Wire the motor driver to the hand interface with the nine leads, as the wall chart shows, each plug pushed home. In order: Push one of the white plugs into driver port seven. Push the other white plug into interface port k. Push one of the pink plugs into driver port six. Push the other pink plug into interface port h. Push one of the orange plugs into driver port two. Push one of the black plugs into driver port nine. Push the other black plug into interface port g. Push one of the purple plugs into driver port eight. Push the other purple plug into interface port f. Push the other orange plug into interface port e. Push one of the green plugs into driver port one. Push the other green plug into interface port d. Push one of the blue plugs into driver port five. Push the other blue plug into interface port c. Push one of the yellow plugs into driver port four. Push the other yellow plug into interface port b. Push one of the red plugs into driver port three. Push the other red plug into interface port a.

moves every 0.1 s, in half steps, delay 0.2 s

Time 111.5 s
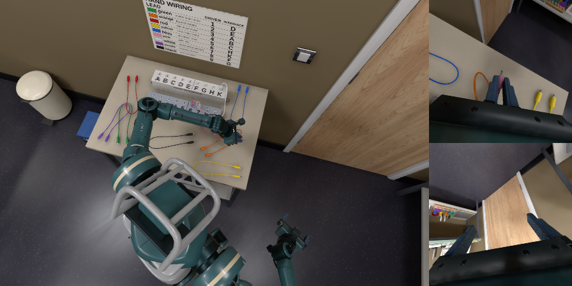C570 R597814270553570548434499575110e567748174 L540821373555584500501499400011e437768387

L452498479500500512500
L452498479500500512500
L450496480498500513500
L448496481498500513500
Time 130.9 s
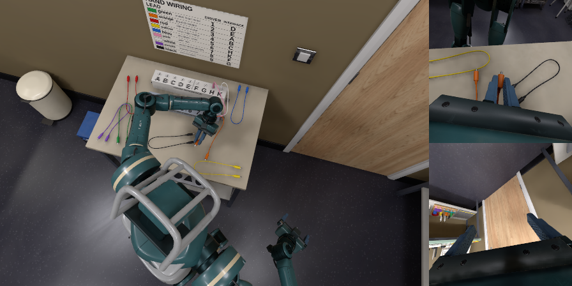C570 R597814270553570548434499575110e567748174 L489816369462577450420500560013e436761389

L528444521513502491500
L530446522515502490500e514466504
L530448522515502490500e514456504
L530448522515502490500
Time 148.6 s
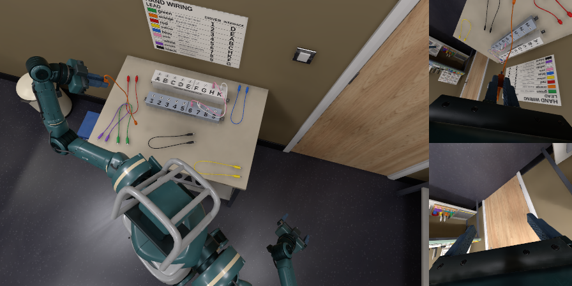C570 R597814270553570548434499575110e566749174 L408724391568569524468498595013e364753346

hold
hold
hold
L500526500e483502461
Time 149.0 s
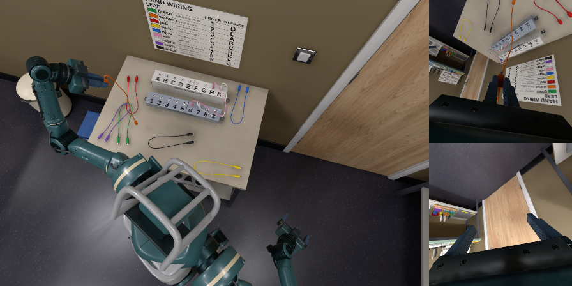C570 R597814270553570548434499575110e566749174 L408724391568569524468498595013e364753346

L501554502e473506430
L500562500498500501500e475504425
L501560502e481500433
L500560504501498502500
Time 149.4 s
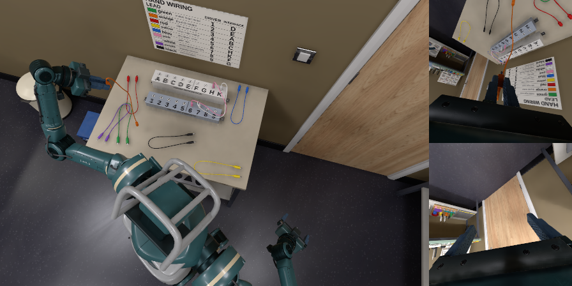C570 R597814270553570548434499575110e566749174 L408730392568569524468498595013e361754338

L500558504501496502500
L505558509
L510556515500498500500
L513552520500496500500
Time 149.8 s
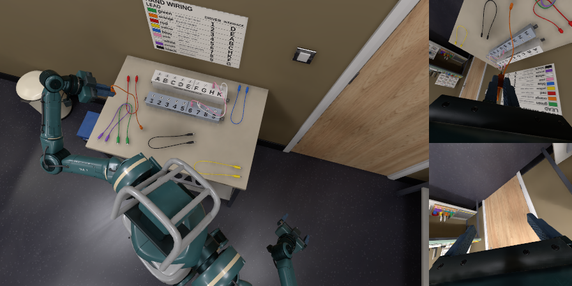C570 R597814270553570548434499575110e567749174 L408743392567570525467498594013e359757327

L516550525500496500500
L518548529500496500500
L522546531500496500500
L522544531500496500500
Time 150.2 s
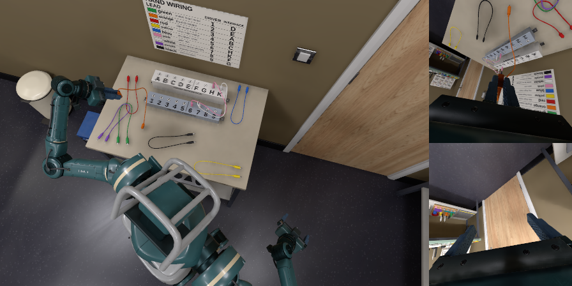C570 R597814270553570548434499575110e567749174 L411755397566570526465498594013e359761324

L522544531500496500500
L522544531500494500500
L522544531
L522544531500496500500
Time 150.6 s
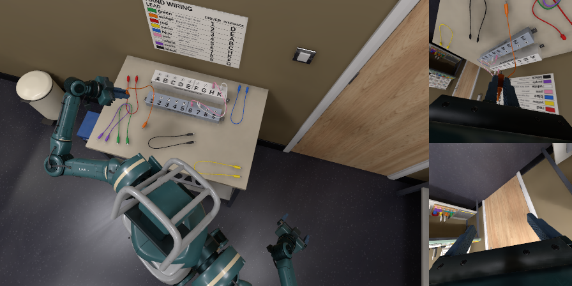C570 R597814270553570548434499575110e567749174 L416766404566570528462499593013e360762326

L522544531500496500500
L522544531501496502500
L523542533501496502500
L523544533500496500500e506506524
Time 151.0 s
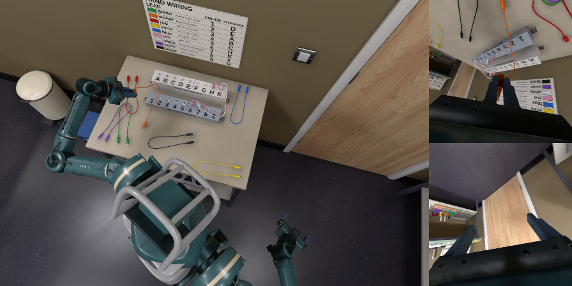C570 R597814270553570548434499575110e567749174 L421776411565570530459499591013e360762329

L523544533500496500500
L524542535500494500500
L525540532
L525544532500496500500
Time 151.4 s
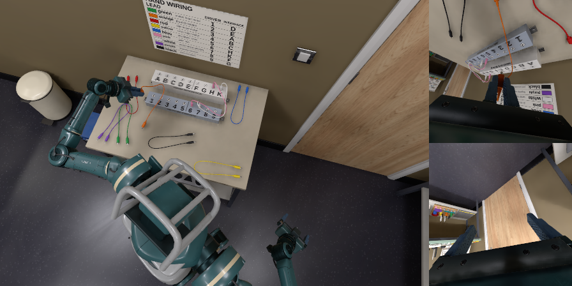C570 R597814270553570548434499575110e566749174 L426786418564570532457498590013e362763335

L524546530
L523546529502496499500
L522546527
L522548524500496500500e513504527
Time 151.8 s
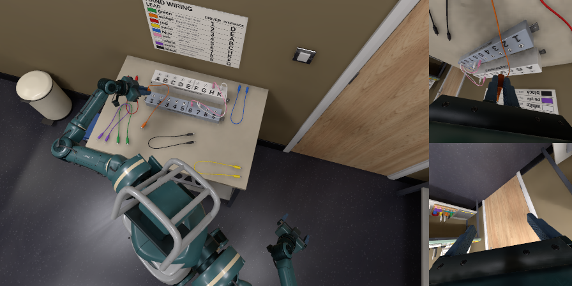C570 R597814270553570548434499575110e566749174 L432795425563570533454499589013e364762341

L522550524
L520552523
L518554520500498500500
L514554513
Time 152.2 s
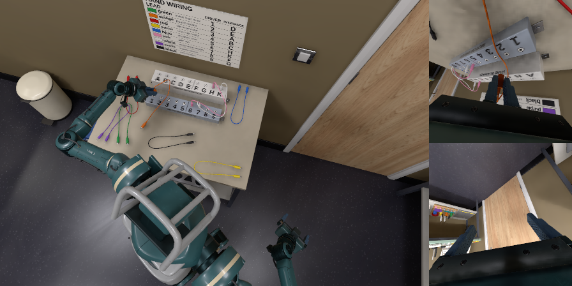C570 R597814270553570548434499575110e566750173 L437806431562570535452499588013e367762347

L509552509
L503532505
hold
L499500498
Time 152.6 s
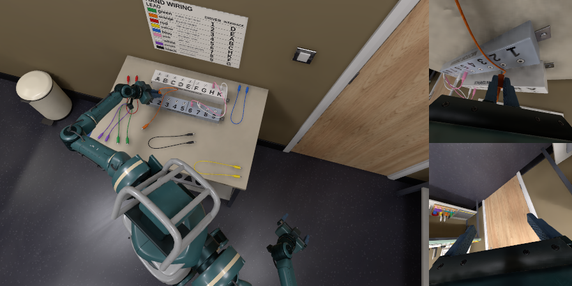C570 R597814270553570548434499575110e566750173 L440818435562570536451499587013e369761353

hold
hold
hold
hold
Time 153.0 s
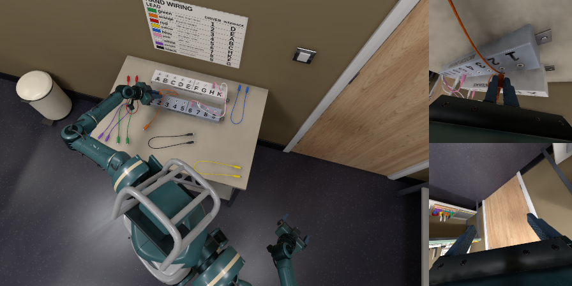C570 R597814270553570548434499575110e566750173 L440819435562570536451499587013e370761353

L500504500
L500508500
L500508500
L500504500
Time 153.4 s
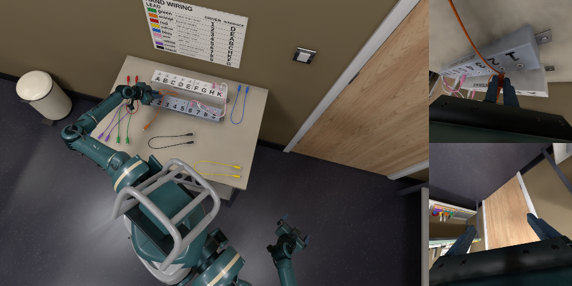C570 R597814270553570548434499575110e566750173 L440820435562570536451499587013e370762353

L500504500
L500506500
L500508500
L500510500
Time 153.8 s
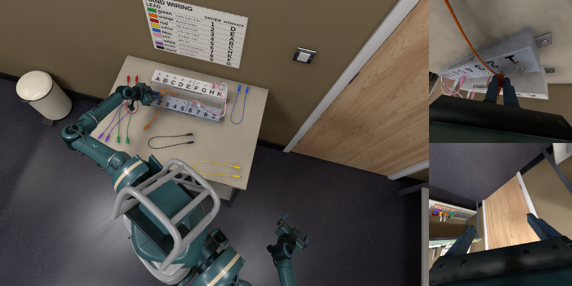C570 R597814270553570548434499575110e566750173 L440821435562570536451499587013e370762353

hold
hold
hold
L500508500
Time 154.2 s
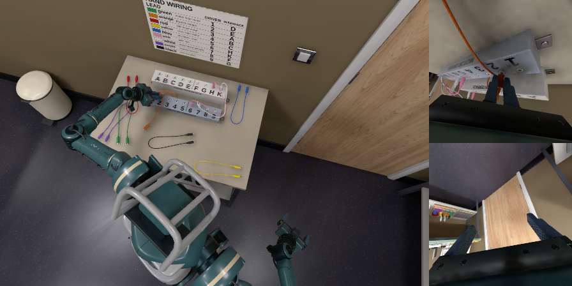C570 R597814270553570548434498575110e566750173 L440822435562570536451499587013e370762354

L500510500
L500512500
L500516500
L500518500
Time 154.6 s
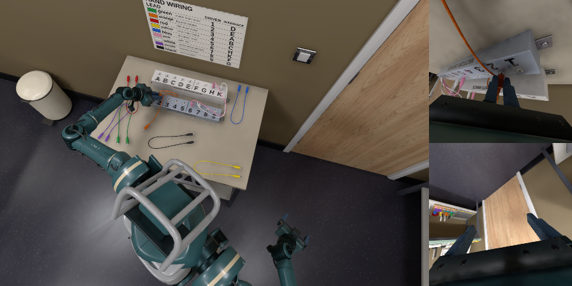C570 R597814270553570548434498575110e566750173 L440822435562570536451499587013e370762354

L500518500
L500518500
L500516500e504504503
hold
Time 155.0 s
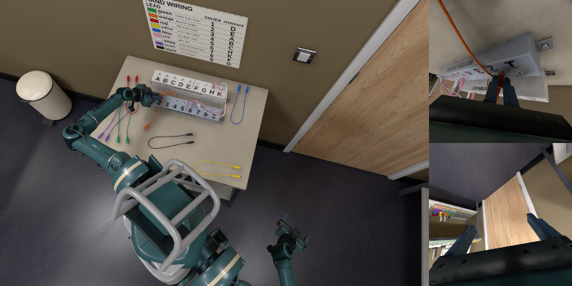C570 R597814270553570548434498575110e566750173 L440823435562569536451498587013e370762354

hold
hold
hold
L500508500
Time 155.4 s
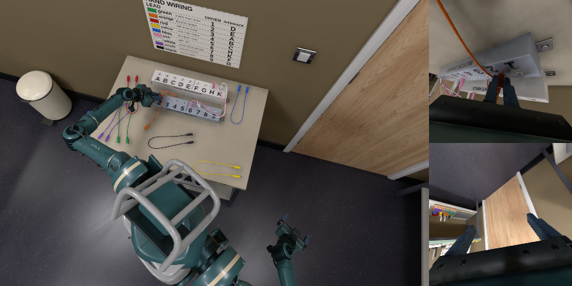C570 R597814270553570548434498575110e567749174 L440824435563569536451498587013e370763353

L500504500
L500500500
L500496500
hold
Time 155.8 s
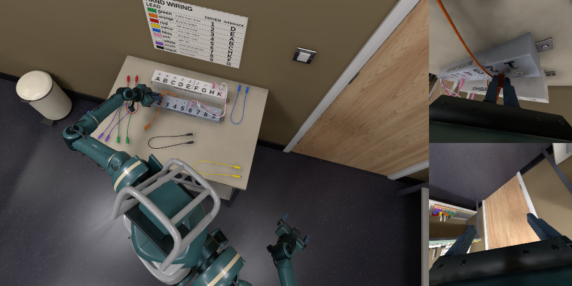C570 R597814270553570548434499575110e566749174 L440824435562570536451499587013e370763353

hold
hold
L500496500500500500515
L500496500500500500513
hold
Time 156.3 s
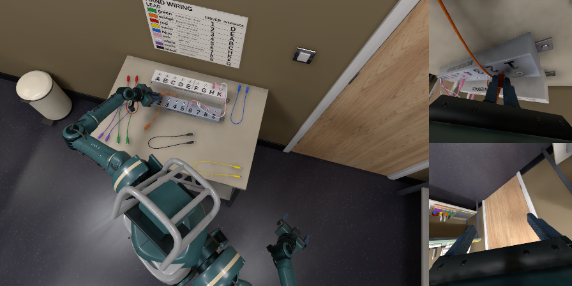C570 R597814270553570548434499575110e566749174 L440824435562570535451499587013e370762354

hold
L499500498
L490488494
L480476488
L477466487500498500506
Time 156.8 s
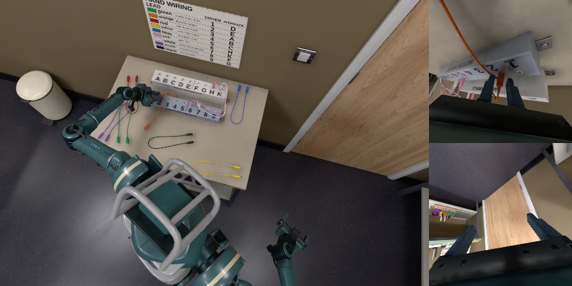C570 R597814270553570548434499575110e566749174 L440823435562570536451499587026e370762354

L481462490500500500505
L484460491
L484458491500500500500
L484458491e491504480
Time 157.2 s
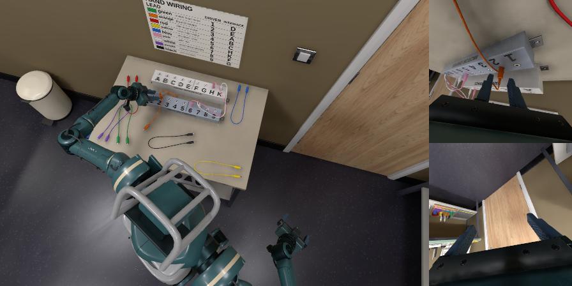C570 R597814270553570548434499575110e566749174 L436816432562570536451499587031e367762348

L484462493
L491476496500500500505
hold
hold
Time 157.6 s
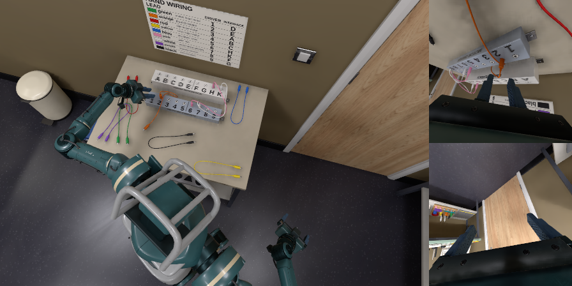C570 R597814270553570548434499575110e566749174 L432807430562570536451499587031e365762344

L502500499500500500497
L500500500
hold
hold
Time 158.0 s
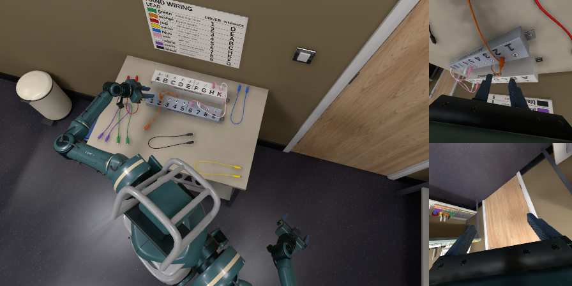C570 R597814270553570548434499575110e566749174 L432806430561570536451499587033e365762344

hold
L513500486510512506500
L525502470519524510500
L528502464523526513500
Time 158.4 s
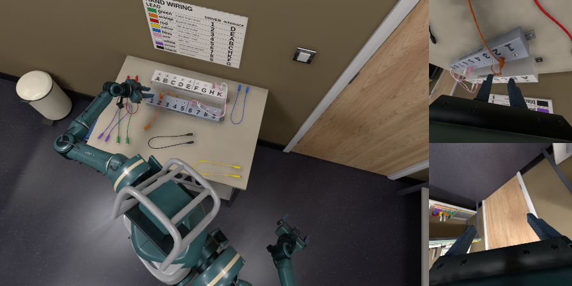C570 R597814270553570548434499575110e566749174 L432806430561570536452497588033e365762344

L527502467523526513500
L526502468523526513500
L527504467522528511500
L526504468522528511500e499508489
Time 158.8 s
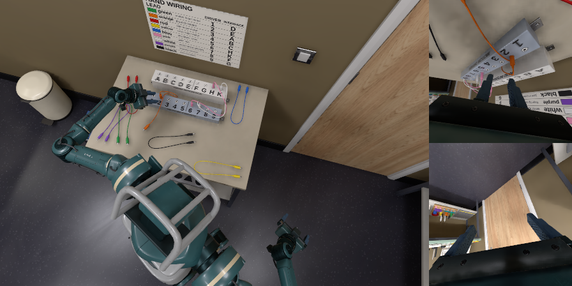C570 R597814270553570548434499575110e566749174 L438806422562570536471478593033e364762341

L525504470520526512500
L525502470522526511500
L527502469523528513500
L525502470523528513500
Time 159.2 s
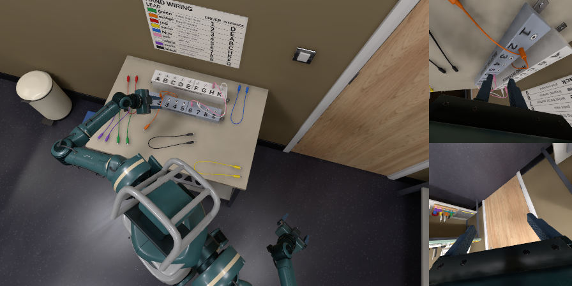C570 R597814270553570548434499575110e567749174 L444807415563570534493461592033e363763338

L524504473522528511500
L522506474522526511500e499504498
L521504475522526511500
L521502475520528512500
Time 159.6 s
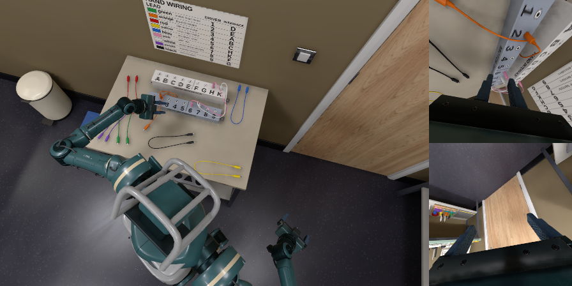C570 R597814270553570548434499575110e567749174 L449808409564569533517445582033e363762338

L521504477520528512500
L520506478522526511500
L520504478523528508500e502502499
L519504480521528509500
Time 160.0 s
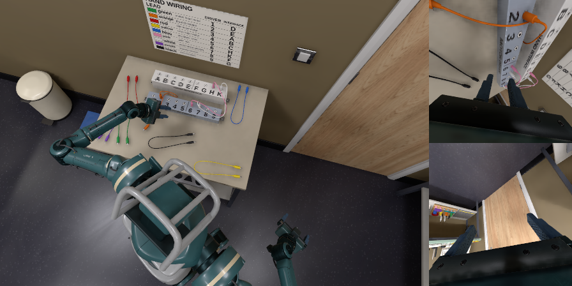C570 R597814270553570548434499575110e566750173 L454809404564570531538436567033e362761338

L518504483522526511500
L516506484522526511500
L516506484522528511500
L515506485522528511500e502498508
